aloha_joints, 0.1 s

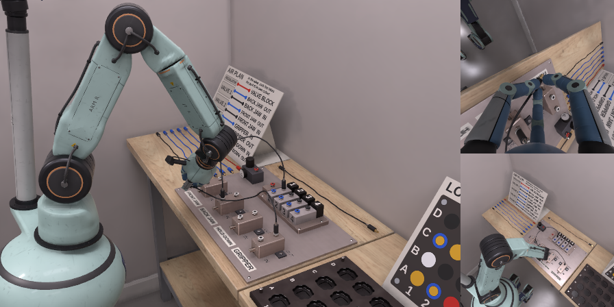R joints 25 15 130 48 59 -94, 306 10 88, 0 65 -76, 86 38 33, 12, tips 0 -3 145, 16 10 146, -17 11 152. Torso joints 255. Camera -279 -1015 755, 53 73 -44, 81 -59 -2
[0.439, 0.263, 2.273, 0.842, 1.030, -1.632, 0.08, 0.000, -0.003, 0.145, 0.016, 0.010, 0.146, -0.017, 0.011, 0.152, 0.255]

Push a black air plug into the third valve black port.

[0.446, 0.176, 2.274, 0.767, 1.009, -1.514, 0.00, 0.000, 0.003, 0.141, 0.017, 0.009, 0.146, -0.006, 0.001, 0.147, 0.255]
